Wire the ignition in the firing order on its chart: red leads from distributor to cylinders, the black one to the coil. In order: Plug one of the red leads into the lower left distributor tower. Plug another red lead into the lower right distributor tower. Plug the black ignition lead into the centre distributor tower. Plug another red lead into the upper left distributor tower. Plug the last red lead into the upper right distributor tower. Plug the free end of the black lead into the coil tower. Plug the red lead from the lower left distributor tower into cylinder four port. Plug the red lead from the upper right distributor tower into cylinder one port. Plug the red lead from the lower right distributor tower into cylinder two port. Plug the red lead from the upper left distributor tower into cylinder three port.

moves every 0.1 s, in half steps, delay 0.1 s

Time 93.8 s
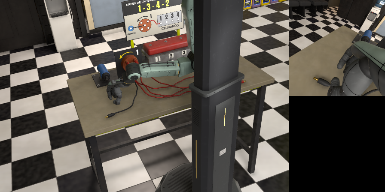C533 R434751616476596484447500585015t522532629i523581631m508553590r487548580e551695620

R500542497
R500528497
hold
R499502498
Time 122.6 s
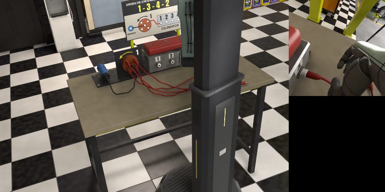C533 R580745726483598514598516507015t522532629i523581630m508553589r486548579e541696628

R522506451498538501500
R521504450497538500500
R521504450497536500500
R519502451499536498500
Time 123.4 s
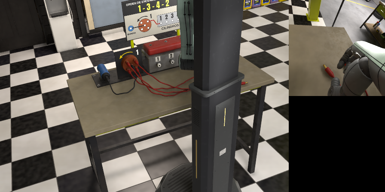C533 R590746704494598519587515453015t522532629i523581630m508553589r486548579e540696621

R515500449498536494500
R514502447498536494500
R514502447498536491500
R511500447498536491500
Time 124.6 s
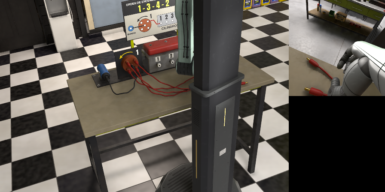C533 R598747668529595514528505404015t522532629i523581630m508553589r486548580e536696610

R503528495490506503500
R500520500494502502500
R500506500
hold
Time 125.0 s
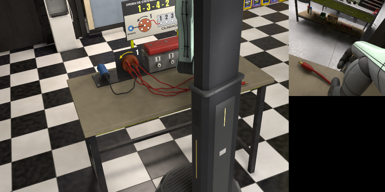C533 R599751666529595507523500403015t522532629i523581630m508553589r486548580e537696613

hold
R518506503500502500500
R541516506498504501500
R560524508498508501500
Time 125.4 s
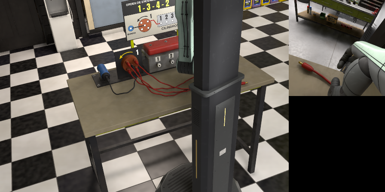C533 R601752667529596507522500402015t522532629i523581630m508553589r486548580e538696616

R573528508500510500500
R579530506502510499500
R575532504502508499500
R555538502499506498500
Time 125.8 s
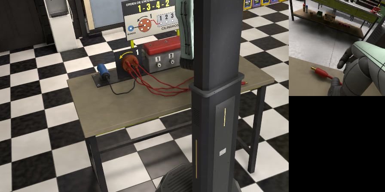C533 R618759668528596505515500401015t522532629i523581630m508553589r486548580e545696626

R536542500499504498500t500502500i500498500
R516540500t500501500i500499500
R504534502t500503499i500497499m500500499r500500499
R498520501t500501500i500499500m499500500r500500501
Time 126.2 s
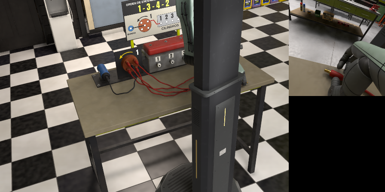C533 R625767668529596503512500401014t522533629i523580630m508553589r486548580e549695630

hold
Rt500501500i500498500m500500499r500500499
Rt501503499i501496499m501500496r500500496
Rt500504499i501495499
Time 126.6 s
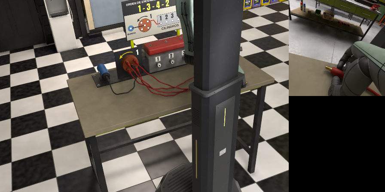C533 R624770668529596504513500401011t522535628i523578630m508553588r486548579e549695631

Rt500504499i501495499m500500496r500500496
Rt500504499i500496499m500500496r500500497
Rt500498501i500500501m500500505r500500504
Rm500500506
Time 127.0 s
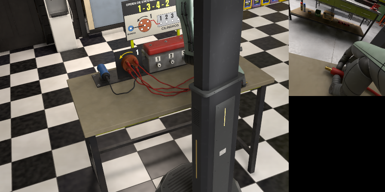C533 R624770668529596504513500401004t523539627i524573629m508553583r486548574e549695631

Rt500501500i500498500m500500503r500501502
Rt501505498i501494498m500500496r500500496
Rt500506498m500500496r500500496
Rt500506498i501494498m500500496r500500497
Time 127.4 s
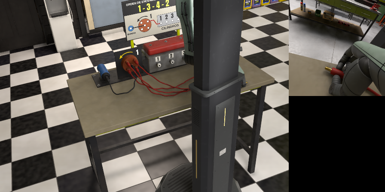C533 R624770668529596504513500401004t523539628i524571630m508553586r486548576e549695631

Rm500500496r500500497
Rr500501497
Rt501506498i501494498m500500496r500501497
Rm500500496r500501497
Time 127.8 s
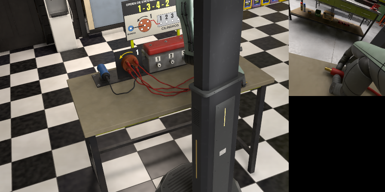C533 R624770668529596504513500401003t522539628i524571630m508553581r486549572e549695631

hold
R500496500t501507498i501493497m500501497r500501497
R500478500t501508497i501492496
R497458500t501509497r500501498
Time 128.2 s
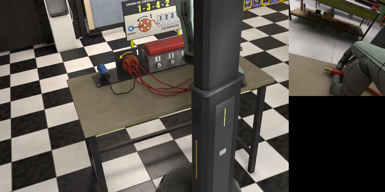C533 R624769668529596504513500401003t522540628i524571630m508553577r486550569e549695630

R483440504498494501500i502491496r500501499
R465434508500486503500
R444456514500476503500
R427482521498466504500
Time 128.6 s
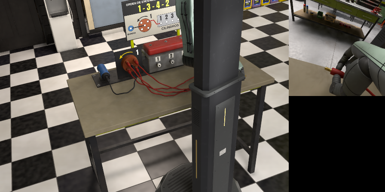C533 R619756670528596506520500402003t522540628i525571630m508554576r486551568e543696624

R420496521498464504500
R418498520499464506500
R417498518499462506500
R417496518499462506500
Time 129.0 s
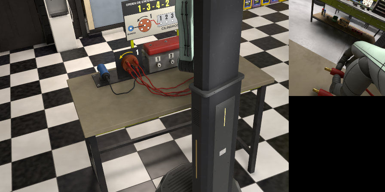C533 R601754675523597512546500411003t522540628i525570630m508554576r486551568e537696613

R417496521499464508500
R418498523498464507500
R421498523493464508500
R422496522489466509500
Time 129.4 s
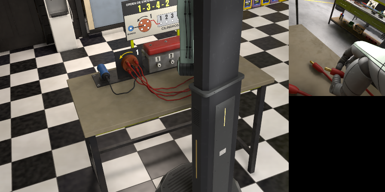C533 R583753679516598515569500427003t522540628i525570630m508554576r486551568e538696606

R421496523491464508500
R419496524493464508500
R419498524496464508500
R419498524499464508500
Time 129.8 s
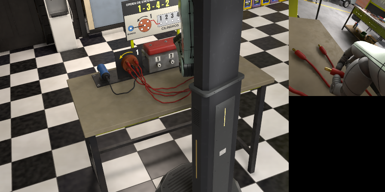C533 R565752685508599511586499448003t522540628i525570630m508554576r486551568e540695605

R418496523499462508500
R418494523498462507500
R418496523498464507500
R416498524499464508500
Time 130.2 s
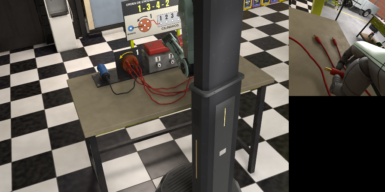C533 R547751689501599511597502474003t522540628i525570630m508554576r486551568e543696606

R418496525499464508500
R422494527500464510500
R422494527503464510500
R420494526504464512500t503509497
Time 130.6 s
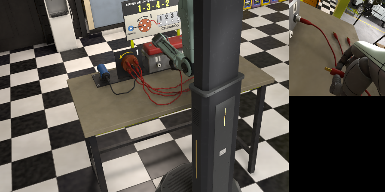C533 R529750695493599511600507501003t522540628i525571630m508554576r486551568e543696610

R420496526504464512500
R426504529506468511500
R442518539503478507500
R461528547501488504500
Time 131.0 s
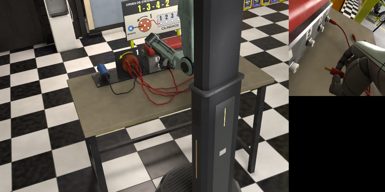C533 R512750701484598511596513526003t523540629i525571630m508554576r486551568e541696614

R476530543
R487526531
R494514515
R498502504
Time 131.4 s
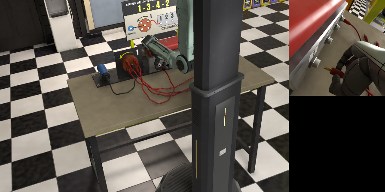C533 R507756710482598511595514529003t523540629i525571630m508554576r486551568e537696619

hold
hold
hold
hold
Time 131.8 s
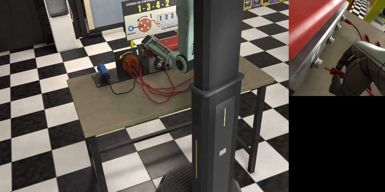C533 R507756710482598511595514529003t523540629i525571630m508554576r486551568e537696619

hold
hold
hold
R499498508
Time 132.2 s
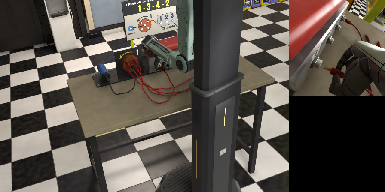C533 R507756710482598511595514529003t523540629i525571630m508554576r486551568e537696619

R495496517
R495498517
R496500514
R494498512
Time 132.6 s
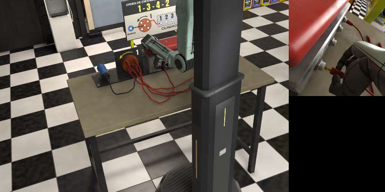C533 R506756713482598511595514529003t523540629i525571630m508554576r486551568e536696621

R496498511
hold
hold
hold
R495500509t503512494i502489494
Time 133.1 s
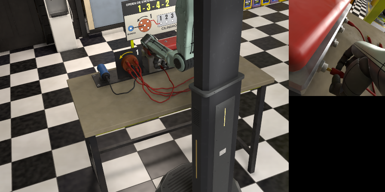C533 R506756714482598511595514529003t523540629i525571631m508554576r486551568e535696623

R490500516500502500500t503513494i502488494
R488498520t503514494i502487494
R488498520
R486496521
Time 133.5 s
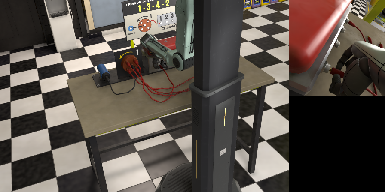C533 R505756716483598511595514528002t522541628i525571631m508554576r486551568e533696626

R483496524
R485496525
R486496524t502512494i502486492
R487496526
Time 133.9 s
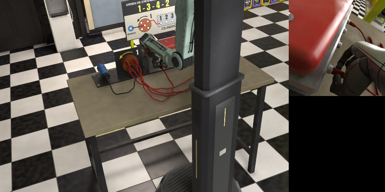C533 R504756717483598511595514527002t521542628i525572631m508554576r486551568e532695628

R488496523
R491498515
R496498508
R500498503
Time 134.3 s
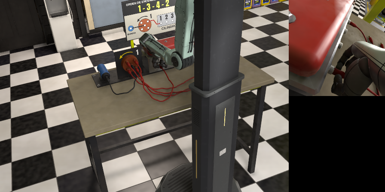C533 R504756718483598511595514527001t519542628i525572631m508554576r486551568e532695628

R502500499
R504500499
R506500498
hold
